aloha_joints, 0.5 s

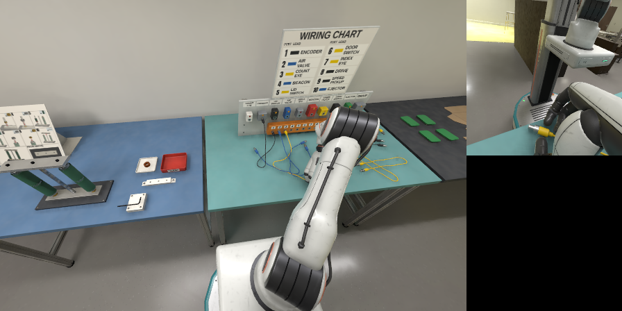R joints 36 48 84 -47 108 166, 386 -359 849, -26 -28 -92, -73 69 0, 12, tips 25 43 155, 25 91 157, 9 62 105, -14 57 93, -30 56 84. Torso joints 530. Base. Head -8 49. Camera 19 144 1594, 65 -9 -75, -14 -99 0
[0.629, 0.838, 1.464, -0.827, 1.883, 2.891, 0.09, 0.025, 0.043, 0.155, 0.025, 0.091, 0.157, 0.009, 0.062, 0.105, -0.014, 0.057, 0.093, -0.030, 0.056, 0.084, 0.530, 0.000, 0.000, 0.000, -0.135, 0.849]

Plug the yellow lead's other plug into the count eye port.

[0.629, 0.839, 1.463, -0.826, 1.882, 2.891, 0.05, 0.024, 0.047, 0.155, 0.025, 0.086, 0.157, 0.009, 0.062, 0.105, -0.014, 0.057, 0.093, -0.030, 0.056, 0.084, 0.530, 0.000, 0.000, 0.000, -0.133, 0.849]
